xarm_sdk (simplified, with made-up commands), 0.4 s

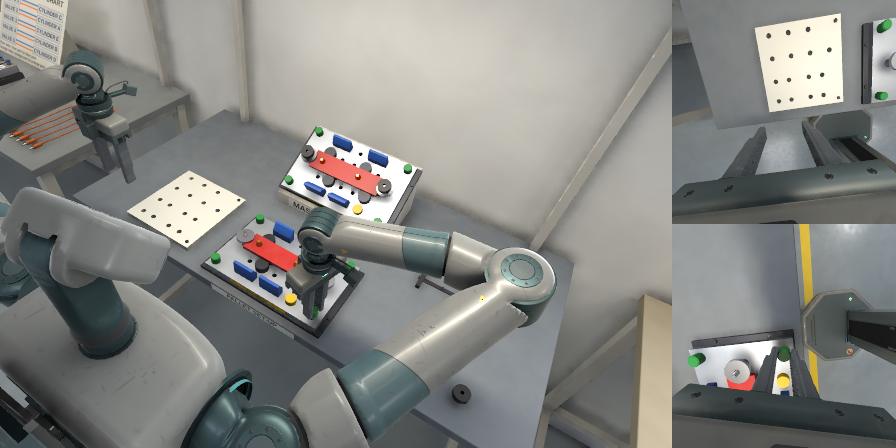R 410 -96 68, 0 0 -100, -97 26 0, 22. L 399 493 185, 0 0 -100, 0 -100 0, 66. Base. Camera -45 -347 867, 64 31 -71, 52 -85 9
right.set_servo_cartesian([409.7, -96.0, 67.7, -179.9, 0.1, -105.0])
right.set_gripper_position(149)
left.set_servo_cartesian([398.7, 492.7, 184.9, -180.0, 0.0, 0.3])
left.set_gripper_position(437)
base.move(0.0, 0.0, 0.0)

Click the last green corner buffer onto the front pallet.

right.set_servo_cartesian([410.0, -95.7, 58.2, -180.0, 0.1, -105.0])
right.set_gripper_position(3)
left.set_servo_cartesian([398.7, 492.6, 185.0, -180.0, 0.0, 0.3])
